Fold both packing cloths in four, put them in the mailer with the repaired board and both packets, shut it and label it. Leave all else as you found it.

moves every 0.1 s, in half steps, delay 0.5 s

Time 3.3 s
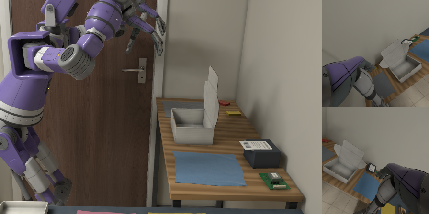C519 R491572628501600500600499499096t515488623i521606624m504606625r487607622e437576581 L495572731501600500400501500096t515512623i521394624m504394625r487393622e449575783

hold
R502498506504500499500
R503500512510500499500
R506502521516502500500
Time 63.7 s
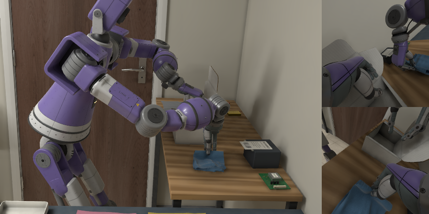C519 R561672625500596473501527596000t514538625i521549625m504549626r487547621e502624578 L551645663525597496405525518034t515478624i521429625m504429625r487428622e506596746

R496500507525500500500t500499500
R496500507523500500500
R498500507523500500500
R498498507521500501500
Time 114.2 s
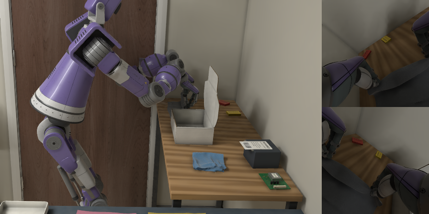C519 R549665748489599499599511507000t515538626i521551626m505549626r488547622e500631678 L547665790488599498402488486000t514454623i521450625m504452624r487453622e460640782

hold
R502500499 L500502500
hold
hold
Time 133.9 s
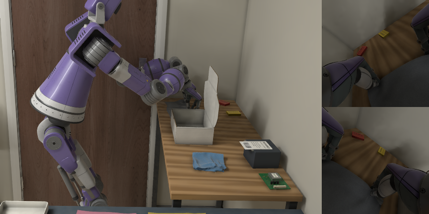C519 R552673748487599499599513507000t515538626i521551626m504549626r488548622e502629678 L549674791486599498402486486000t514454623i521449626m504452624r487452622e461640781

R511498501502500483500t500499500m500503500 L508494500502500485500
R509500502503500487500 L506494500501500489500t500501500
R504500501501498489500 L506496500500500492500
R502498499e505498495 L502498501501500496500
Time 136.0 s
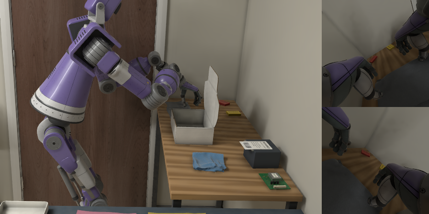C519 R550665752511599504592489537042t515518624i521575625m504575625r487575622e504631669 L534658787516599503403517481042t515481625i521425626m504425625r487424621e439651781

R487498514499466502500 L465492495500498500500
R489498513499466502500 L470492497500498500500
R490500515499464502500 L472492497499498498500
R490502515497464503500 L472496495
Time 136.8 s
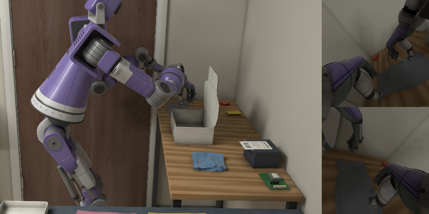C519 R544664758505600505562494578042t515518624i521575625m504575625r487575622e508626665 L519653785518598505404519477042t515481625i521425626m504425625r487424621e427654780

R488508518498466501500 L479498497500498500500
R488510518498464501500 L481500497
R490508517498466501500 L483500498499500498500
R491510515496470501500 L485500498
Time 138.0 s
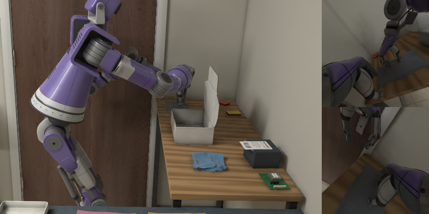C519 R538669768500600500497500600042t515518624i521575625m504575625r487575622e509619677 L506652783520598506405521475042t515481625i521425626m504425625r487424621e414655778

R502502499
R502508499500498500500
R500514500498498501500
R499518498498498501500
R499518498498496501500
R500516500
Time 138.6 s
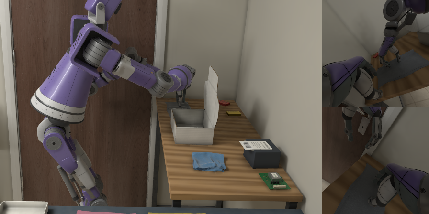C519 R538669768500600500495500600042t515518624i521575625m504575625r487575622e509619679 L506652783520598505405520475042t515481625i521425626m504425625r487424621e414655778

R500512500
R500510500
hold
hold
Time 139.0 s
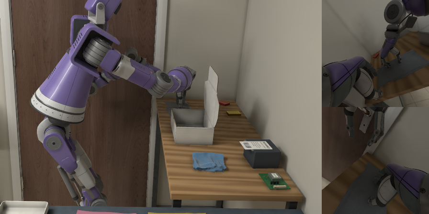C519 R538672767500600499493501600042t515518624i521575625m504575625r487575622e508620680 L506652783520598505405520475042t515481625i521425626m504425625r487424621e414655778

hold
R500502500
R502508499
R500510500
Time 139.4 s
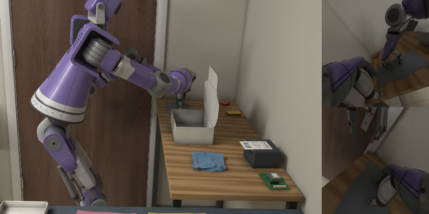C519 R538675768500600499492501600042t515518624i521575625m504575625r487575622e508620681 L506652783520598505405521475042t515481625i521425626m504425625r487424621e414655778

R500508500
R500506500
R500508500
R500508500
R499508498
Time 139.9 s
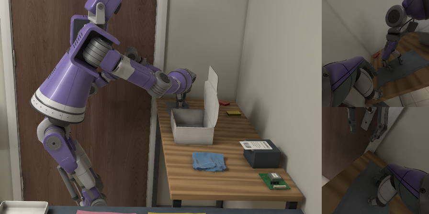C519 R538676767500600499492501600042t515518624i521575625m504575625r487575622e507620681 L506652783520598505405521475042t515481625i521425626m504425625r487424621e414655778

Ri500501501m500500501 L501500502
hold
hold
R499510498
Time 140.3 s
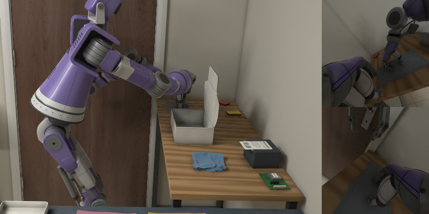C519 R538677768500600499492501600042t515518624i521575625m504575625r487575622e507621681 L506652782520598505405521475042t515481625i521425626m504425625r487424621e414655778

Rt500501500m501501501
Rt500505500i500495500m500495500r500495500
R499508498
Rt500505500i500494500m500495500r500495500
Rt500505500i500494500m500495500r500495500
R501506498t500505500i500494500m500495500r500495500
Rt500505500i500494500m500495500r500495500
R501508498t500505500i500494500m500495500r500495500
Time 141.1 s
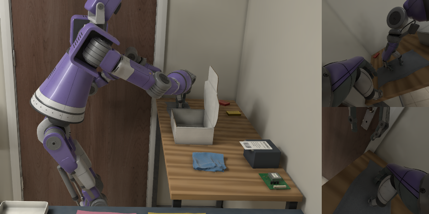C519 R538677768500600500492500600040t515519624i521573626m504574625r487574622e507621681 L506652783520598505405521475042t515481625i521425626m504425625r487424621e414655778

Rt500505500i500494500m500495500r500495500
Rt500505500i500494500m500495500r500495500
Rt500506500i500494500m500495500r500495500
Rt500506500i500494500m500495500r500494500
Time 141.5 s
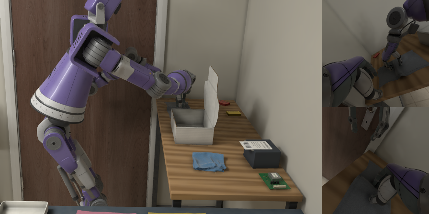C519 R538677768500600500492500600028t515524625i521567626m504567625r487567622e507621681 L506652783520598505405521475042t515481625i521425626m504425625r487424621e414655778

R499506498t500506500i500493500m500495500r500494500
Rt500507499i500493499m500495500r500494500
R501508498t500507499i500492498m500495500r500494500
Rt500507499m500495500r500494500
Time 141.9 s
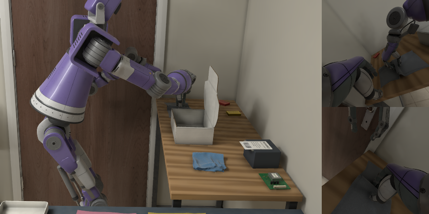C519 R538677768500600500492500600017t515529625i521560626m504561625r487561622e507621681 L506652783520598505405521475042t515481625i521425626m504425625r487424621e414655778

Rt500502500m500495500r500495500
Ri500499499m500494499
Rt500508498i500496499m500498499
Rt501513496i499493498m501498498
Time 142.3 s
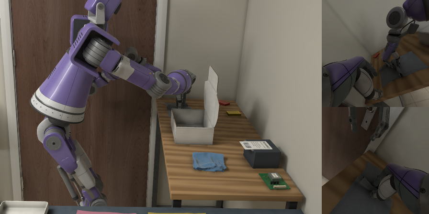C519 R538676768500600499492501600004t515535625i521553626m504555625r487554622e507621681 L506652783520598505405520475042t515481625i521425626m504425625r487424621e414655778

Rt501516495i499491497m501497498
hold
hold
hold
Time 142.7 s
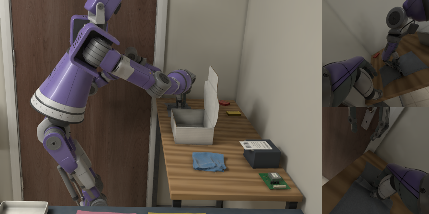C519 R538676768500600499492501600001t515535625i521551626m504550626r487547622e507621682 L506652783520598505405521475042t515481625i521425626m504425625r487424621e414655778

R501496498500498500500t502520493i499489495m500495497
R501484498502498499500t502521492i498488495
R502466499
R501452502504500501500
R499448504506500500500
R499450504506500500500
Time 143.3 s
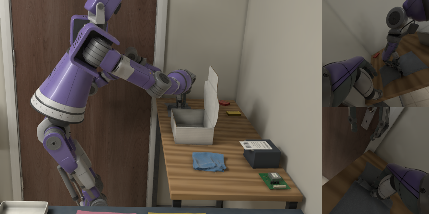C519 R538676768500600499492501600000t515536625i521551626m504551626r487547622e507621682 L506652783520598505405521475042t515481625i521425626m504425625r487424621e414655778

R499448504506500500500
R498448507507500502500
R497450511507500502500
R498450517507500502500
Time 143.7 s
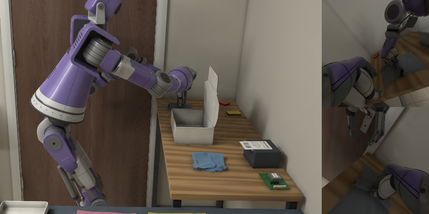C519 R539670768500600501491499600000t514537625i520552626m504551625r487547622e509620680 L506652783520598505405521475042t515481625i521425626m504425625r487424621e414655778

R497456528508500500500
R497464534508500500500
R495472536509500502500e500480523
R495480535507500502500e501478520
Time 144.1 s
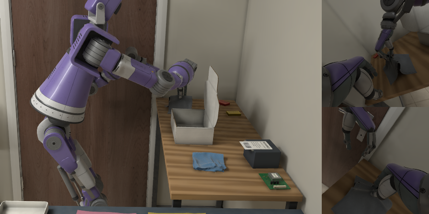C519 R538659769500600506491494599000t514537625i520552626m504551625r487547622e511617677 L506652783520598505405521475042t515481625i521425626m504425625r487424621e414655778

R496488526504500501500e500482516
R499494519e501486512
R501496510502500499500e500492506
hold
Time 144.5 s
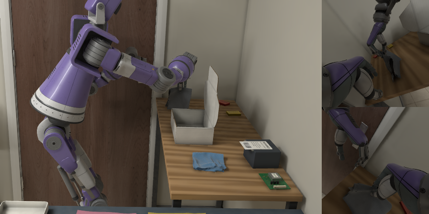C519 R538650774499599512491488599000t514537625i520552626m504551625r487547622e511614680 L506652783520598505405521475042t515481625i521425626m504425625r487424621e414655778

hold
hold
hold
hold
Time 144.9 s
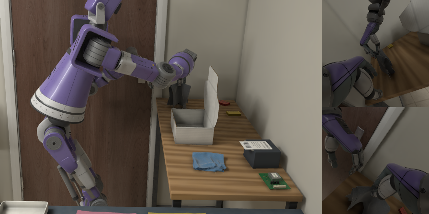C519 R537646781498599515491485598000t514537625i520552626m504551625r487547622e511610684 L506652783520598505405521475042t515481625i521425626m504425625r487424621e414655778

hold
hold
hold
hold
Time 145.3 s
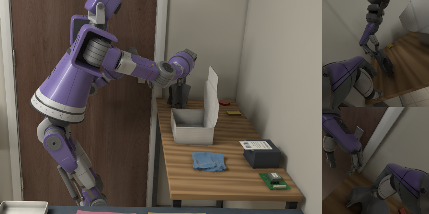C519 R537646781498599515491484598000t514537625i520552626m504551625r487547622e511610685 L506652783520598505405521475042t515481625i521425626m504425625r487424621e414655778

hold
hold
hold
hold
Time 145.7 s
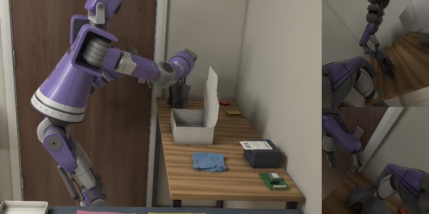C519 R537646781498599515491484598000t514537625i520552626m504551625r487547622e511610684 L506652783520598505405521475042t515481625i521425626m504425625r487424621e414655778

hold
hold
hold
hold
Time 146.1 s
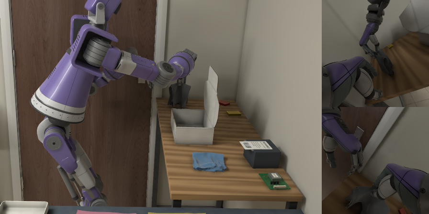C519 R537646781498599515491484598000t514537625i520552626m504551625r487547622e511610684 L506652783520598505405521475042t515481625i521425626m504425625r487424621e414655778

hold
R500500492
R502498483498500499500
R503498472494500500500
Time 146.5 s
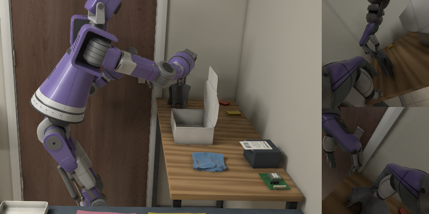C519 R537646781498599515491484598000t514537625i520552626m504551625r487547622e511610684 L506652783520598505405521475042t515481625i521425626m504425625r487424621e414655778

R502494467494500500500
R502496460492502500500
R502498460492502500500
R501498458492500500500
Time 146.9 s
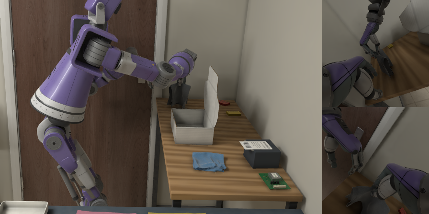C519 R537646780499599515491485598000t514537625i520552626m504551625r487547622e511610684 L506652783520598505405521475042t515481625i521425626m504425625r487424621e414655778

R501498456494500500500
R501498456494500500500
R501498456492500500500
R501498458491500498500
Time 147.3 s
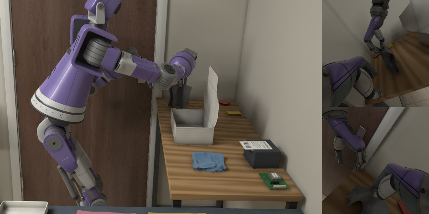C519 R537646772499599510492490599000t514537625i520552626m504551625r487547622e513610678 L506652783520598505405521475042t515481625i521425626m504425625r487424621e414655778

R501500458491500498500e508490467
R501500458492500500500
R503500458492500500500
R504504460492500500500
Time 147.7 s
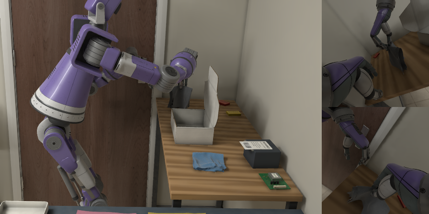C519 R538645763500600505492495600000t514537625i520552626m504551625r487547622e515610671 L506652783520598505405521475042t515481625i521425626m504425625r487424621e414655778

R504504460492500500500
R502506460492500500500
R502508462490500501500
R501518471485500500500
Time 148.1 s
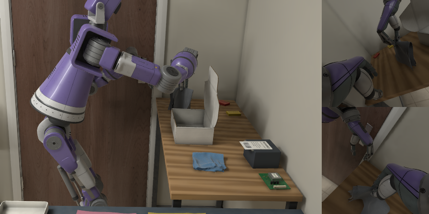C519 R538645753501600499493501600000t514537625i520552626m504551625r487547622e517609664 L506652783520598505405521475042t515481625i521425626m504425625r487424621e414654778

R501526487483500498500
R498526509483500498500 L500500500
R497516528487500499500m501495498
R496510538489500499500
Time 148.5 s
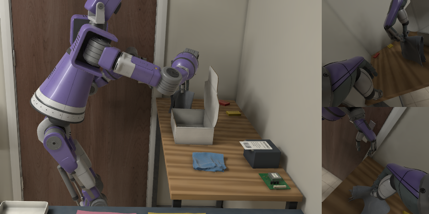C519 R539646745501600493493507599000t514537625i520552626m504551625r487547622e517609658 L506652783520598505405521475042t515481625i521425626m504425625r487424621e414654778

R497506542
R497506544496500499500
R497508542
R496514540
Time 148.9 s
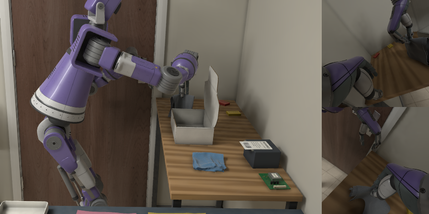C519 R539651743502598482493518598000t514537625i520552626m504551625r487547622e517608659 L506652783520598505405520475042t515481625i521425626m504425625r487424621e414655778

R498518538
R497522536502500499500
R497524536
R498526532504500499500
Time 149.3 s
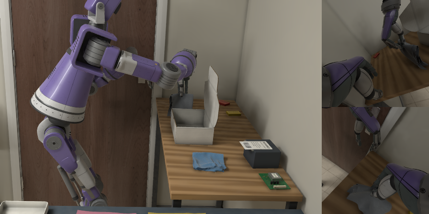C519 R538652752502597477493523597000t514537625i520552626m504551625r487547622e517607670 L506652783520598505405520475042t515481625i521425626m504425625r487424621e414655778

R497526530e493498522
R497528528504500501500e497492519
R497530528506500500500e492492523
R498532525e489496521
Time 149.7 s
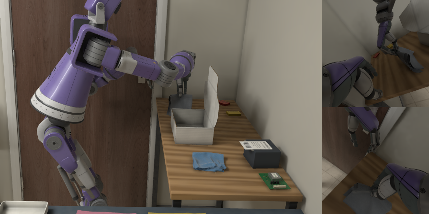C519 R537656760502597477493523597000t514537625i520552626m504551625r487547622e514607679 L506652783520598505405520475042t515481625i521425626m504425625r487424621e414655778

R498534523504500499500e490498523
R499534519504500501500e491502521
R499522519
R499520513504500499500
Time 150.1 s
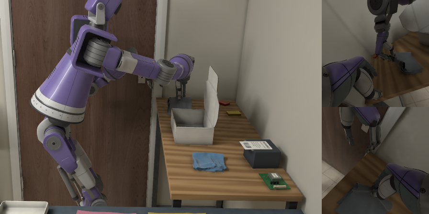C519 R537662766501598480493520598000t514537625i520552626m504551625r487547622e512607685 L506652783520598505405520475042t515481625i521425626m504425625r487424621e414655778

R500514508
R502508501
hold
hold
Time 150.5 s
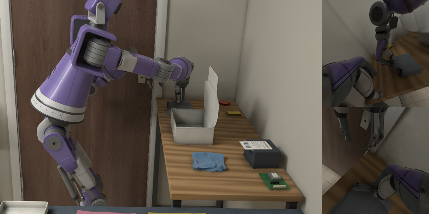C519 R537669771501599483493517598000t514537625i520552626m504551625r487547622e510606690 L506652783520598505405521475042t515481625i521425626m504425625r487424621e414655778

hold
R501498502504500501500t502517494i501490496m500497498r500503500
R501498502509500502500t501503498i501504500m500508500r499511501
R501500502515500502500t501487499i501518500m500518500r499520501
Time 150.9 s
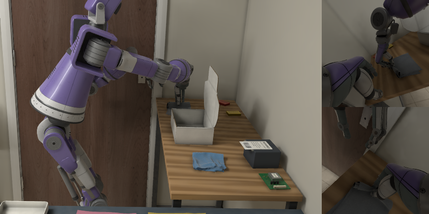C519 R537672773502599484493516598000t514537625i520552626m504551625r487547622e508608692 L506652783520598505405521475042t515481625i521425626m504425625r487424621e414655778

R499500504519500503500t500481500i500522500m500522501r500521500e510512468
R500498508523500502500t500481500i500519499m500516500r501513499e511508470
R501498510523500502500t500491500i500509499r501509499e507512473
R499500511521500503500r501506499
R499500511518500504500
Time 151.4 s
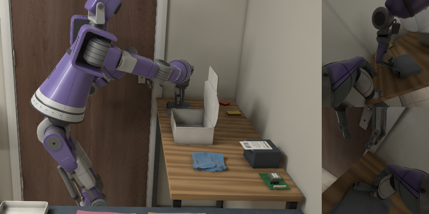C519 R536672773501599489492511599002t515538624i521554626m504556625r487554623e509608691 L506652783520598505405521475042t515481625i521425626m504425625r487424621e414655778

R500498508513500501500r500502500
R499500504508500500500
hold
R501500502502500501500
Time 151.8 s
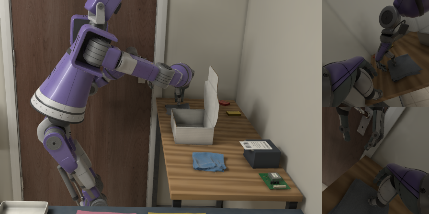C519 R536671776500600505492495600042t515518624i521575625m504575625r487573622e510611685 L506652783520598505405520475042t515481625i521425626m504425625r487424621e414655778

hold
hold
R498500494498502499500
R499500488493502496500
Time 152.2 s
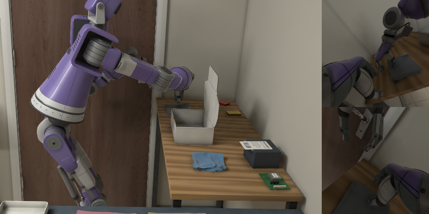C519 R536671777499599513492487599042t515518624i521576625m504575625r488576622e510614683 L506652783520598505405521475042t515481625i521425626m504425625r487424621e414655778

R501500481490502492500
R503502479485504491500
R503506481485504491500
R504508484490504492500
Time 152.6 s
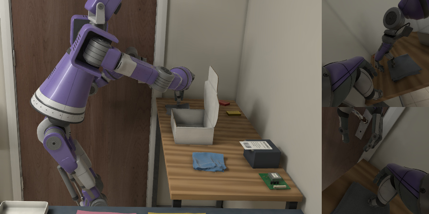C519 R536671778498599514493486599042t515518624i521576625m504575625r488576622e510614683 L506652783520598505405520475042t515481625i521425626m504425625r487424621e414655778

R503510489493502496500
R503508495496502499500
R500504500
hold
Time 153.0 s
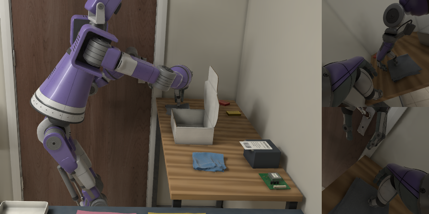C519 R537672773504600505495495600042t515518624i521576625m504575625r488576622e512612680 L506652783520598505405521475042t515481625i521425626m504425625r487424621e414655778

hold
hold
R500502500
R500506500
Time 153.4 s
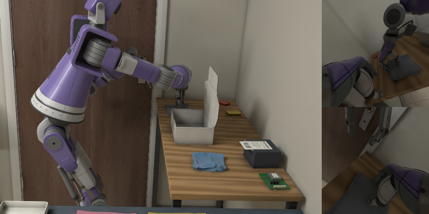C519 R537673771507600501496500600042t515518624i521576625m504575625r488576622e513611680 L506652783520598505405520475042t515481625i521425626m504425625r487424621e414655778

R500506500
R500506500
R500506500
R500508500
R502508499
R502508499
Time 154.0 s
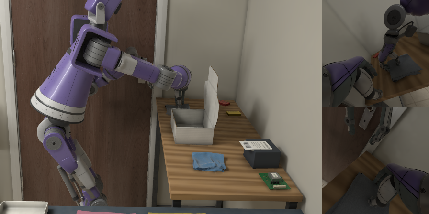C519 R537674771507600500496500600042t515518624i521576625m504575625r488576622e512612680 L506652783520598505405521475042t515481625i521425626m504425625r487424621e414655778

R500506500
R500506500
R500506500
hold
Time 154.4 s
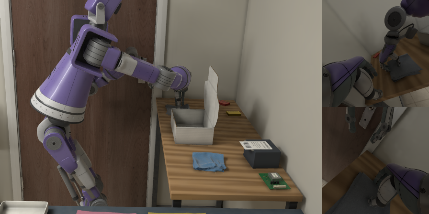C519 R537676771507600501496500600042t515518624i521575625m504575625r488576622e512612680 L506652783520598505405521475042t515481625i521425626m504425625r487424621e414655778

hold
Rt500505500i500496500m500495500r500495500
hold
R500506500i500496500m500495500r500495500
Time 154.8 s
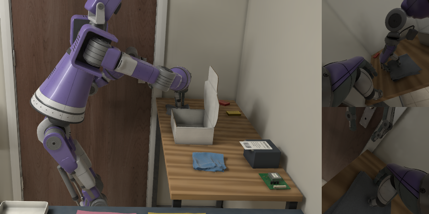C519 R537676771507600501496500600042t515518624i521575625m504575625r488576622e512613681 L506652783520598505405521475042t515481625i521425626m504425625r487424621e414655778

Rt500505500i500496500m500495500r500495500
Ri500496500m500495500r500495500
Rt500505500i500496500m500495500r500495500
Rt500505500i500496500m500495500r500495500
Rt500506500i500496500m500495500r500495500
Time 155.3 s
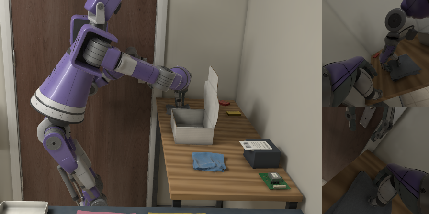C519 R537676771507600500496500600037t515520624i521572625m504571625r488571622e511613681 L506652783520598505405521475042t515481625i521425626m504425625r487424621e414655778

Rt501506500i500496500m500495500r500495500
Rt501507500i500496500m500495500r500495500
Rt501507500i500496501m500495500r500495500
Rt501508499i500496500m500494499r500495500
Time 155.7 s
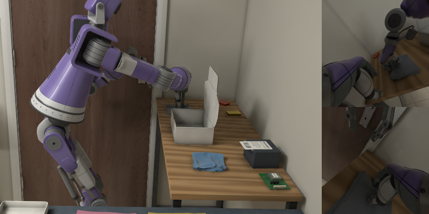C519 R537676771507600500496500600030t515521624i521567625m504565625r488565622e511613681 L506652783520598505405521475042t515481625i521425626m504425625r487424621e414655778

R500506500t501508500i500494500m500494500r500494500
Rt501508500i500494500m500495500r500494500
Rt501502500i500494500m500495500r500494500
Ri500493500m500494500r500494500
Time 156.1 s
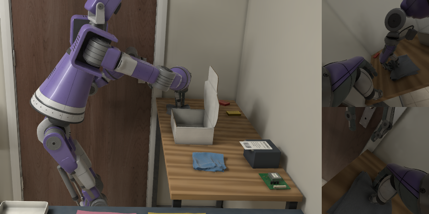C519 R537676771507600500496500600021t514525625i521563625m504559626r488559622e511613681 L506652782520598505405521475042t515481625i521425626m504425625r487424621e414655778

Ri500493499m500494499
Ri500492498
Rt501510498i500495498m500498498
Rt501515496i499496498m500497498
